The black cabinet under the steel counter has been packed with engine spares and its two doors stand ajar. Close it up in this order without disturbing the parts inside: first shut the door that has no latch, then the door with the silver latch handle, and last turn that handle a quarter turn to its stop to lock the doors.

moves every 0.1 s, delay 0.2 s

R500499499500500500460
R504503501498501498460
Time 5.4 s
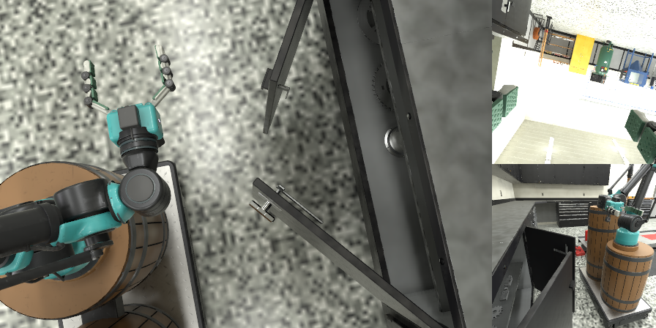C584 R443733321480516597402502479116

R510509505494503495460
R516514508490506492500
R521518509488507490500
R523521510487508489460
R525522511486509488460
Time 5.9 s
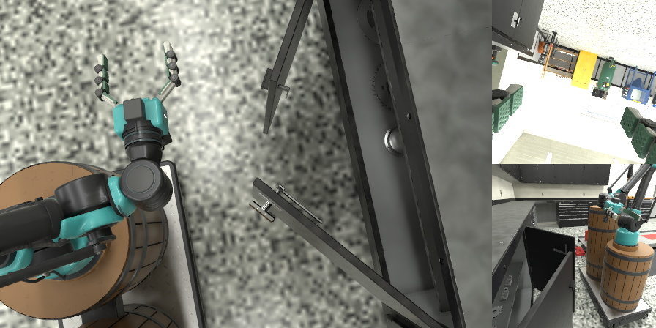C584 R449739324488529595402510484096

R524521510486509488460
R524521510486509488460
R524521510485509488460
R524521510485508488463
R524521509486508488500
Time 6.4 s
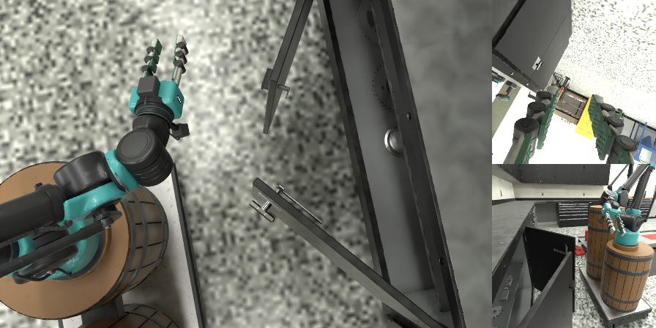C584 R463752331511552585404529494023

R525521510486509488500
R524520510486509489500
R524520510486508488500
R524520509486508488500
R524520510486508488500
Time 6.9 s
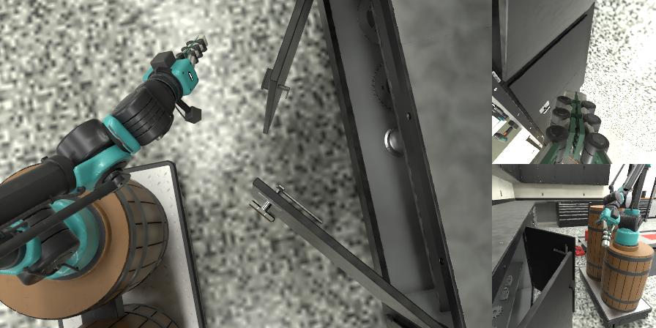C584 R476764336535567566412548498000

R524520510486508489500
R524520510486509489500
R524519510486509488500
R524519510486508488500
R525520509486508489500
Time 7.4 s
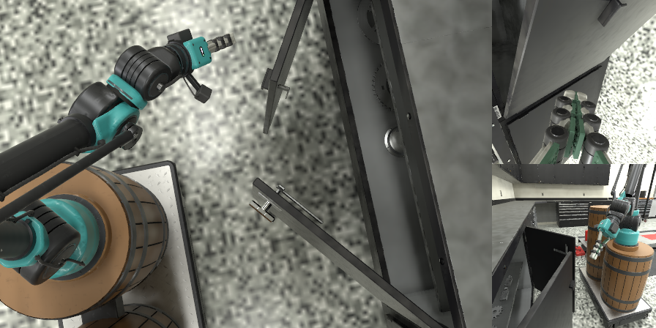C584 R489775342558570541424565496000

R526520509486508489500
R530514503489507491500
R536507494494504494500
R535502488
R530500488499500499500
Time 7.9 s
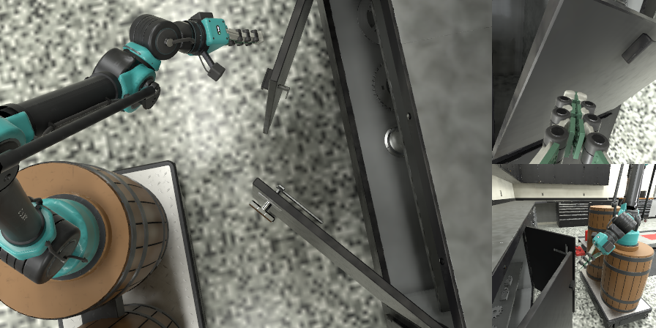C584 R506784345574565520436576490000

R528498488499499499500
R530498488499498498500
R535498487498497498500
R540499487498497498500
R544498488498497498500
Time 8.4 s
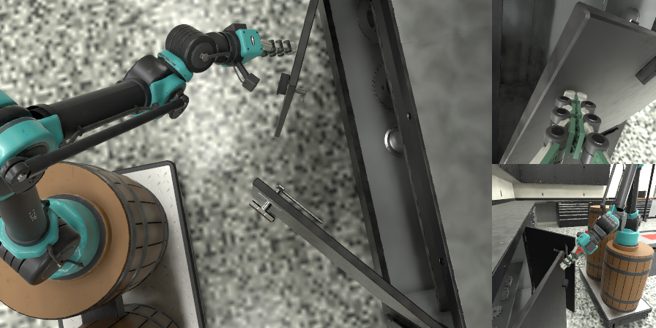C584 R523784339574564521438577486000

R544498490498496497500
R543498492498496497500
R540498493498497497500
R537498495498497497500
R534498497499497498500
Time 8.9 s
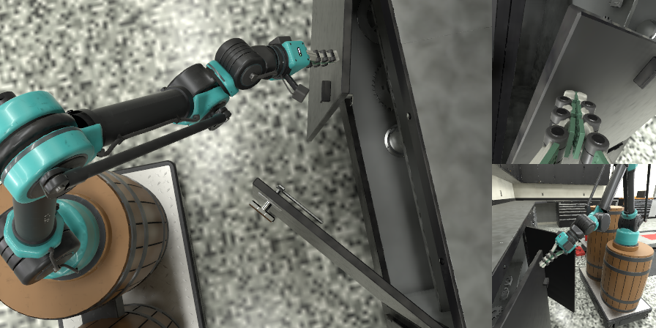C584 R547784335575561524442579479000

R531498499499498498500
R528498500499498498500
R524498500499498498500
R520498500499498498500
R517498500
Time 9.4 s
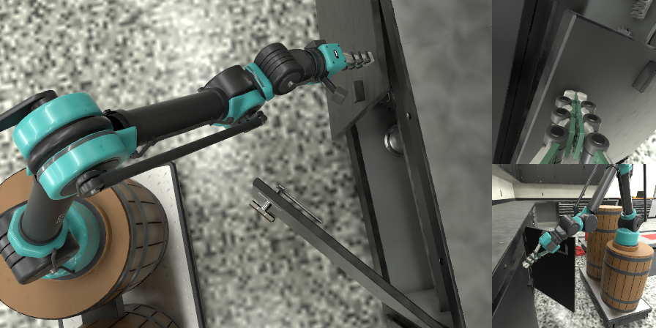C584 R563784334576560526446580474000

R516498500500499498500
R511498501
R504498500
hold
hold
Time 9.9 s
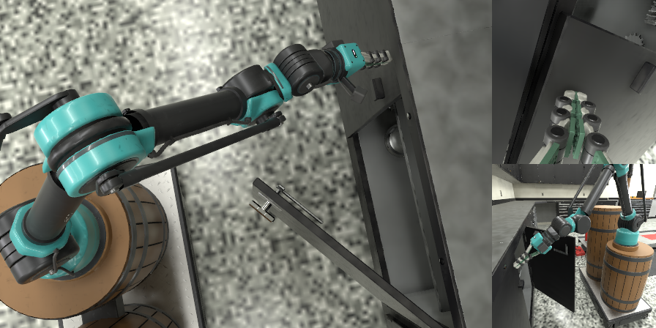C584 R570784335577558527448581473000

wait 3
R499497499
R498496499
hold
R499498500
hold
R497498498499499500500
